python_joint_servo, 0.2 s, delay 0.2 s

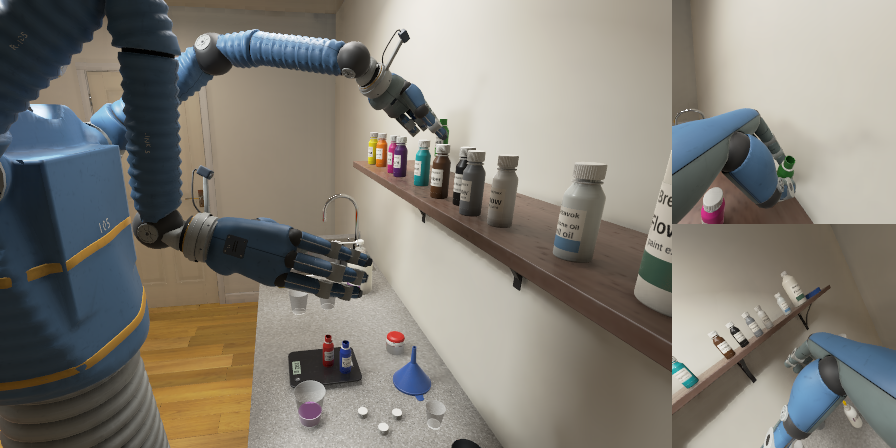R joints 140 -1 7 145 17 80 69, 649 -245 515, 81 43 -40, 50 -86 8, 154, tips 26 -17 196, 37 167 199, 7 168 200, -22 168 194. L joints 129 -3 39 54 96 56 -43, 1014 75 739, 66 -29 -69, -41 -91 -1, 14, tips 27 -46 198, 29 -101 200, 11 -72 101, -18 -68 90. Torso joints 604. Camera 553 -909 781, 16 94 -29, 99 -17 0
right.servo_j([2.447, -0.021, 0.126, 2.525, 0.300, 1.396, 1.202])
right.gripper.move(0.154)
right.move_thumb(0.026, -0.017, 0.196)
right.move_index(0.037, 0.167, 0.199)
right.move_middle(0.007, 0.168, 0.200)
right.move_ring(-0.022, 0.168, 0.194)
left.servo_j([2.250, -0.049, 0.674, 0.949, 1.679, 0.977, -0.746])
left.gripper.move(0.014)
left.move_thumb(0.027, -0.046, 0.198)
left.move_index(0.029, -0.101, 0.200)
left.move_middle(0.011, -0.072, 0.101)
left.move_ring(-0.018, -0.068, 0.090)
torso.move(0.604)

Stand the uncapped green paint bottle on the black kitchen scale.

right.servo_j([2.446, -0.021, 0.126, 2.523, 0.301, 1.394, 1.201])
left.servo_j([2.435, 0.012, 0.704, 1.129, 1.731, 1.010, -0.763])
left.gripper.move(0.000)
left.move_thumb(0.027, -0.055, 0.196)
left.move_index(0.030, -0.093, 0.198)
left.move_middle(0.011, -0.071, 0.102)
